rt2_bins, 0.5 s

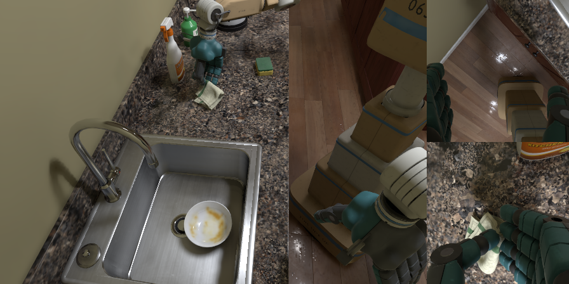R 521 -547 945, 21 -2 -98, -82 -55 -17, 0, tips 0 -11 176, 43 14 182, 14 14 182, -14 14 182, -43 14 182. L 651 242 1037, 0 0 -100, 0 -100 0, 156, tips 0 97 180, 43 -93 183, 14 -93 183, -14 -93 183, -43 -93 183. Camera 974 258 1650, -32 -56 -77, -81 58 -8

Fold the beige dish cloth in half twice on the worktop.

0 147 145 163 112 102 135 255 128 128 128 128 128 128 128 128 128 128 128 128 128 128 128 128 128 128 128 128 128 0 128 128 128 128 128 128 128 128 128 128 128 128 128 128 128
